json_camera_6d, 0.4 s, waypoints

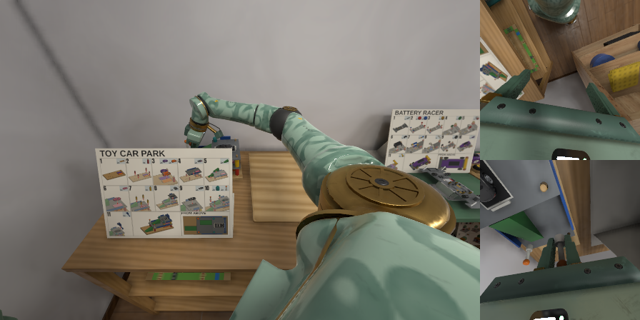R -196 -34 676, -33 72 61, -7 62 -78, 19. L -320 234 156, 1 78 62, -58 51 -63, 110. Base. Head -54 39. Camera 543, 0 -78 -62
{"right": {"position": [-0.196, -0.034, 0.676], "rotation": [0.942, 0.299, 0.150, -0.073, 0.621, -0.780], "gripper": 0.019}, "left": {"position": [-0.320, 0.234, 0.156], "rotation": [0.814, 0.358, -0.458, -0.582, 0.510, -0.634], "gripper": 0.110}, "base": [0.000, 0.000, 0.000], "head": [-0.941, 0.672]}

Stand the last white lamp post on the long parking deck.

{"right": {"position": [-0.249, 0.002, 0.688], "rotation": [0.942, 0.239, 0.234, 0.034, 0.628, -0.777], "gripper": 0.000}, "left": {"position": [-0.320, 0.234, 0.156], "rotation": [0.813, 0.357, -0.459, -0.582, 0.511, -0.633], "gripper": 0.110}, "base": [0.000, 0.000, 0.000], "head": [-0.941, 0.672]}
